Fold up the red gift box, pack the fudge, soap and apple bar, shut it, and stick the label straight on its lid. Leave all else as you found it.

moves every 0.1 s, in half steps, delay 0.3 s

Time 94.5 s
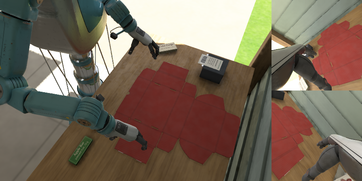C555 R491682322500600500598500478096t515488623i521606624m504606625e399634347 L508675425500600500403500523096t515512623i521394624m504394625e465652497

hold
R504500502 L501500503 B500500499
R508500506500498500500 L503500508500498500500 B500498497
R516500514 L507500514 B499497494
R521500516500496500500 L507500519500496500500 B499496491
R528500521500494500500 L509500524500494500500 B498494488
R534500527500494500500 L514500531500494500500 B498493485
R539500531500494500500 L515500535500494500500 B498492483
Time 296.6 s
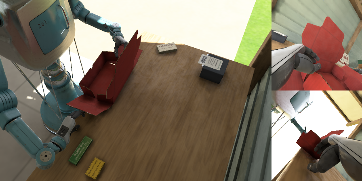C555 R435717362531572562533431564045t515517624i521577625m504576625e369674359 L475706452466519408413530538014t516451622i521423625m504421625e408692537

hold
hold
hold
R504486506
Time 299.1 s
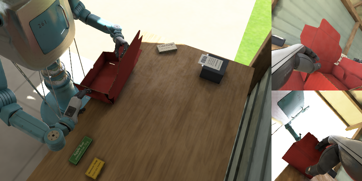C555 R443700378529567568527426561070t515506625i521588626m504593625e366677362 L475707452467519407415537538014t517449621i521423625m503419625e409692536

R513500530m500498501
R513500530m500497501
R513500530m500497500e502504505
R514500531m500497500
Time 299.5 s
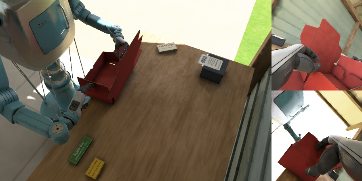C555 R446699384529567568527426561073t515504624i521589625m504595624e366679365 L475707452467519407415537538014t517449621i521423625m503419625e409692536

R515504529501500498500m500497500
R514510531503500499500
R513514530503500499500
R512516527503500499500
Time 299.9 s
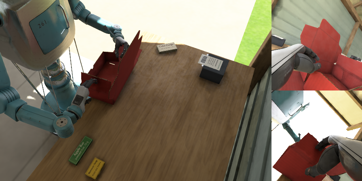C555 R449699390530567568527426561071t515504624i521589625m504592625e367680367 L475707452467519407415537538014t517449621i521423625m503419625e409692536

R510516522500500500500i500502500
R508514517495500502500
R507510514487500505500m499501501
R505508513481500509500i500499500
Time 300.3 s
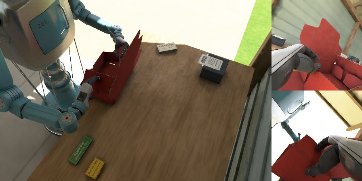C555 R452702397530565570526424559070t515504624i521589625m505589625e369682370 L475707452467519407415537538014t517450621i521423625m503419625e409692536

R504506511473500512500i500499500
R505506509470500513500m500501500
R504504506481500509500
hold
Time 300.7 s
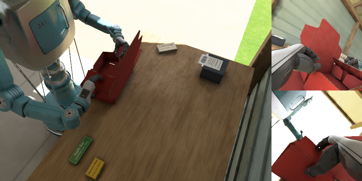C555 R453704400528571564528430565070t515504624i521590625m504589625e369682370 L475707452467519407415536538014t517450621i521423625m503419625e409692536

R500502500497500501500
hold
hold
hold
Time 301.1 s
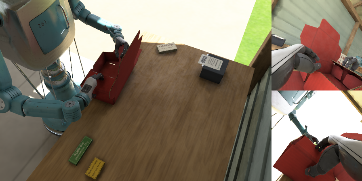C555 R453705400523581553532442575070t515504624i521589625m504590625e368680368 L475707452467519407415536538014t517450621i521423625m503419625e409692536

R505504504491498505500t500502500i500498500m500497500
R507506508481498509500t500504500i500495500m500495500
R508508506478498510500t500504500m500495500
R505512504478500510500t500504500i500496500m500495500
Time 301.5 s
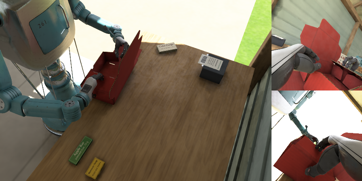C555 R453706400523582552533443575071t515504624i521589625m504590625e368680368 L475707452467519407415536538014t517450621i521423625m503419625e409692536

R503516503478500510500i500498500m500499500
R502518501478500510500t501511500i500493500m500496500
R499522497478500510500t501520498i500487499m500492500
R497522497478500510500t501516498i500489499m500493499
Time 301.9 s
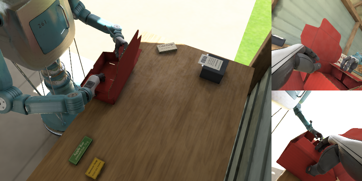C555 R454708401516591538535458584062t515508624i521584625m504586625e371678366 L475707452467519407415536538014t517450621i521423625m503419625e409692536

R497516497486500507500t500494500i500502500m500499500
Rt500488500i500506500m500503500
Rt500486501i500507500m500504501
Rt500495500m500503501
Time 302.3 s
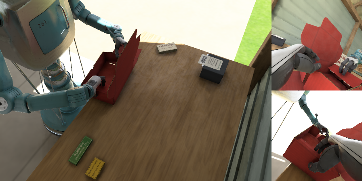C555 R454712400510597524537474589043t515520624i521578625m504580624e373677364 L475707452467519408415536538014t517450622i521423625m503419625e409692536

Rt500501500
R500502500497500501500t500505500i500497500
R500508500492500503500t500510500i500491500
R501514498484500506500t500512500
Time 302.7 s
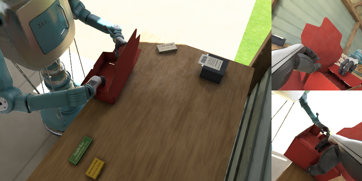C555 R454712400509597523537475589062t515508624i521585625m504585625e373677364 L475707452467519408415536538014t517450622i521423625m503419625e409692536

R501518498481500509500t500507500i500499500
R501518498481500509500i500498500m500497499
hold
Rt500503500i500494500m500495500
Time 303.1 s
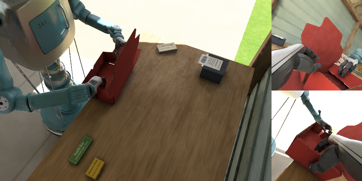C555 R454714400506599515538483591049t515518624i521579625m504585626e374676364 L475707452467519408415536538015t516451622i521423625m503420625e409692536

Rt500503499i500494500m500496500
Rt500504499i500494500m500496500
Ri500494500m500496500
R500502500t500504500
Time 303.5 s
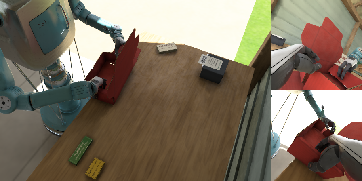C555 R454716399504600509538490592045t515520624i521579625m504581625e376676364 L475707452467519408415536538015t516451622i521423625m503420625e409692536

hold
Rt500505499i499495499m500498499
Rt500507499i499494499m500497500
R499502497497500501500t501508499i500493499
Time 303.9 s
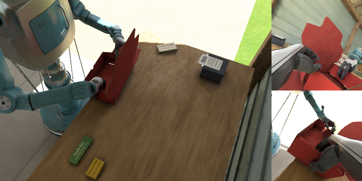C555 R454716399504600509538490592040t515522624i521576626m504578625e376676364 L475707452467519408415536538015t516451622i521423625m503420625e409692536

R499504497t501508499i500493499m500497500
R499506497497500501500t501509498i500492499m500496499
R497508497497500503500t501510498i500492499m500496499
R498506495497500503500t501510498i500492499m500496499
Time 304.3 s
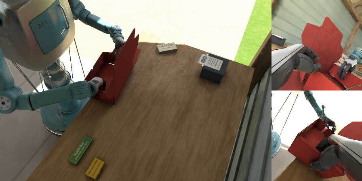C555 R453716399503600508539492592036t515524624i521574625m504576625e376676364 L475707452467519408415536538015t516451622i521423625m503420625e409692536

R498506495495500502500t501510498i500492498m500496499
R497506497495500502500t501510498i500491498m500496500
R499506497495500502500t500510498i499491498m500496500
R499504497t501510498i499491498m500497500
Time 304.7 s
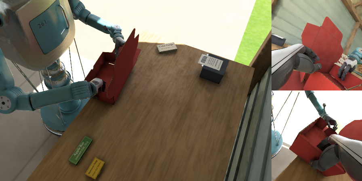C555 R453717398502600505539495592026t516530623i521570625m504571624e376675363 L475707452467519408415536538015t516451622i521423625m503420625e409692536

Rt501511497i499490498m500496499
Rt501512497i500488498m500495499
Rt501513496i500487497m500494499
Rt501515495i500486496
Rt501516495i499485496m500493498
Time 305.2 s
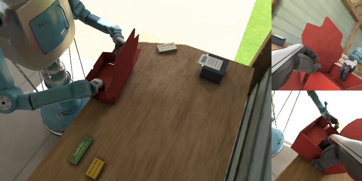C555 R453718397501600502539498592020t516533623i521567625m504568624e376675363 L475707452467519407415536538016t516451622i521423625m503420625e409692536

Rt501517494
Rt502518493i499484495
Rt502519493m501493497
Rt502520492i500484494
hold
Rt502522492i499483494m500493497
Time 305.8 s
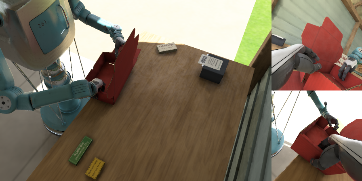C555 R453718397501600502539498592019t515533623i521566625m504567625e376675363 L475707452467519407415536538016t516451622i521423625m503420625e409692536

Rt502523491i499483494m500492497
R500504500
Rt502524491i500482494m500492498
Rt503524490
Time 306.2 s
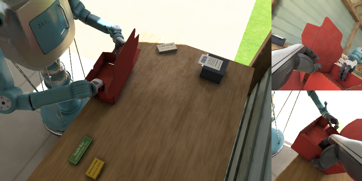C555 R452718397501600502539498592016t516534622i521564624m505566624e376675363 L475707452467519408415536538016t516451622i521423625m503420625e409692536

hold
Ri499484494m500494498
hold
hold
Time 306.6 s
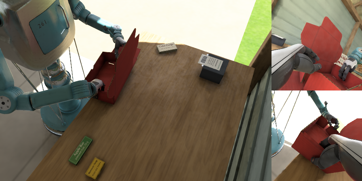C555 R452718397500600502539498592004t516541621i522559623m504561623e376675363 L475708452467519408415536538016t516452622i521423625m503420625e409692536

Rt502521491i497483493m500493498
hold
hold
hold
hold
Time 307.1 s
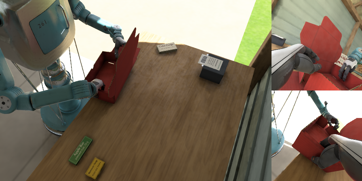C555 R452718397501600502539498592004t516540622i522558624m504560623e376675363 L475708452467519407415536538016t516452622i521423625m503420625e409692536

R501504498
R501506498m501493496
hold
R500508500
R500510500
hold
R498510499
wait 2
R500510500497498492500t503517494i501486495m500494498
R501510498494496484500t502513495i501488496m500495498
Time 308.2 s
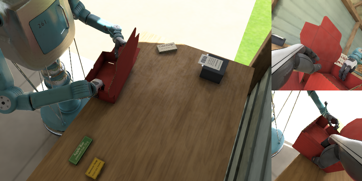C555 R452718397501600502539497592004t514540622i519558624m504559623e376675363 L475708452467519407415536538017t516452622i521423625m503420625e409692536

R503508499492496479500t502511496i501490497
R505508498492496479500t501510497i501491497m500496498
R506508496492496479500t501509497i500492497
R503506497492496479500i500493498m500497499
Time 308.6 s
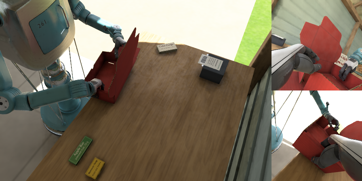C555 R453718397509600500537497593004t515539622i520558624m504559623e374676363 L475707452467519407415536538017t516452622i521423625m503420625e409692536

R503506497492496479500i499494498
R503506497493496477500t500509497
R505506498493496477500
R506504496492496479500m500496498
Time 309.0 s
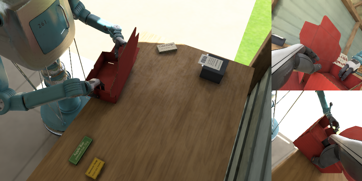C555 R454718397525597495533496594005t515539623i521558624m504559623e369677363 L475708452467519407415536538017t516453622i521423625m503420625e409692536

R504504495492496479500
R502504496491496476500
R502504496491494476500
R503504497494496480500
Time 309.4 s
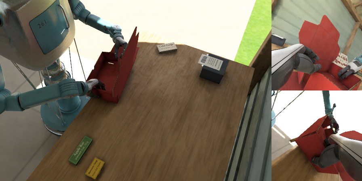C555 R456718396540591491530496595005t515538623i521558624m504559623e363677363 L475708452467519407415536538017t515453623i521423625m503420625e409692536

R503502499497498488500
hold
R501502498498500499500
hold
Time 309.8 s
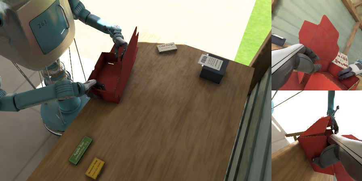C555 R457719396554584488527496596005t515538623i521558624m504559623e358678363 L475708452467519407415536538017t515453623i521423625m503420625e409692536

hold
R500504500
R500508500
R500512500
R500514500t502509497
